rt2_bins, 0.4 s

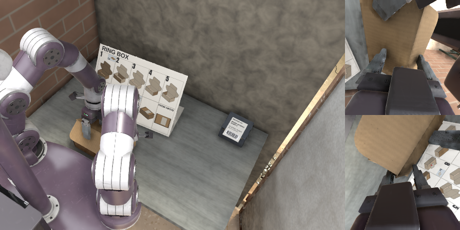R 332 -4 991, 33 35 -88, 57 67 47, 54. L 301 108 1015, -22 -6 -97, -98 0 22, 86. Base. Camera -202 -430 2056, 56 24 -79, 49 -87 9

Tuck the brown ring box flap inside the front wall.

0 128 128 128 128 128 128 108 128 128 125 127 112 128 42 128 128 128
